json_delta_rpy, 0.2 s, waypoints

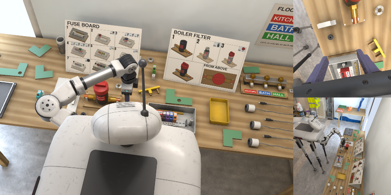R 605 62 1057, 0 0 -100, 100 1 0, 68. Base. Camera -199 -62 2237, 56 3 -83, 12 -99 5

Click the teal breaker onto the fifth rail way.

{"arm": {"position": {"x": 2.9, "y": 55.3, "z": 0.0}, "rotation": {"roll": 0.3, "pitch": 0.0, "yaw": 0.0}}}
